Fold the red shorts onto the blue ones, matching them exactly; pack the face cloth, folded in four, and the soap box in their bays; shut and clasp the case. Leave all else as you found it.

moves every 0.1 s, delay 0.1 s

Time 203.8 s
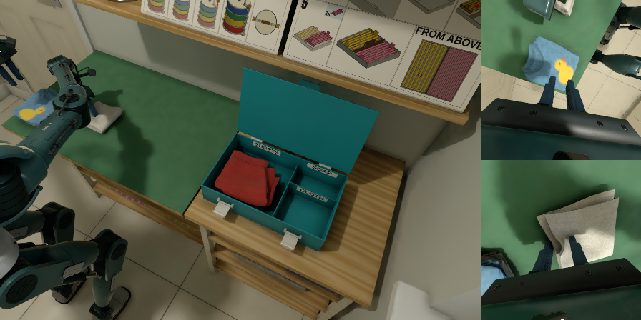C554 R358728466515599492588483456032e386661405 L308687465512599493471497404022e231638443

hold
R498503500500500501497
hold
R498503501500499501497
hold
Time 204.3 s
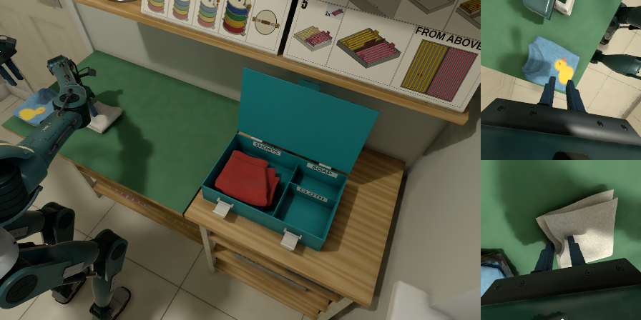C554 R358728466515599492588483456028e386661405 L308687465512599493471497404022e231638443

R497504501501500501497
hold
R497503501501500501497
hold
R497503500500499502497
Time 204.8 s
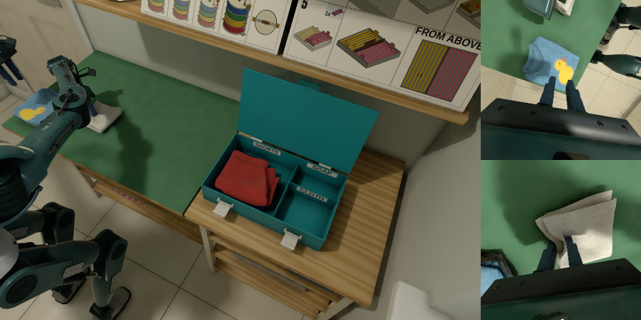C554 R358728466516598493588482456021e385661405 L308687465512599493471497404022e231638443

R498503500
R498504500500500502497
R498503500501500501500
R498503500501500501497
R499504500
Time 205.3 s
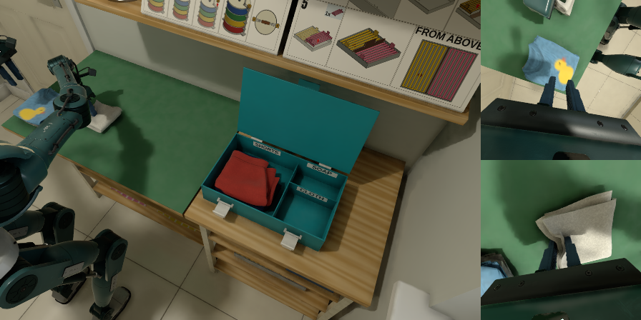C554 R358728466516598493588483456016e386661405 L308687465512599493471497404022e231638443

hold
R499503499500500501497
hold
R499503499
R500503499
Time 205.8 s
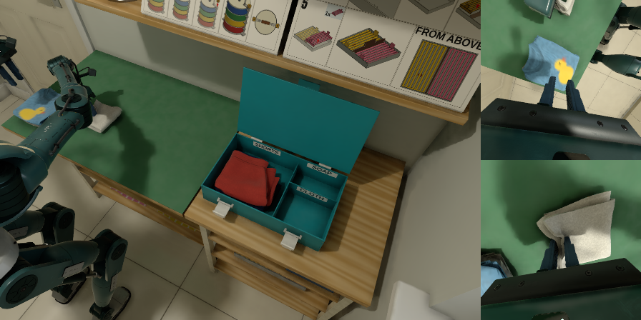C554 R358728466516599493588483456014e387661405 L308687465512599493471497404022e231638443

hold
R500504499
hold
R501503499
hold
R502503498
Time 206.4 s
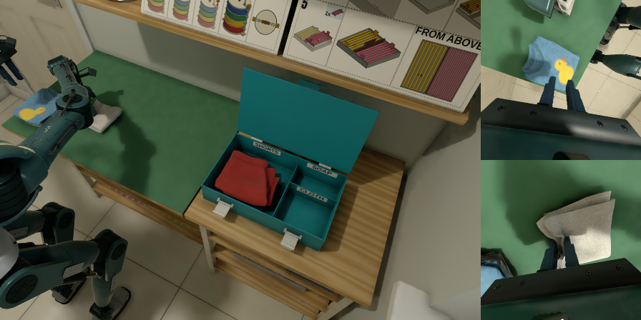C554 R359728466515599493588484456014e388661405 L308687465512599493471497404022e231638443

hold
R502504498499500500497
R502504498499500500496
R502503498500500500508
R503503498
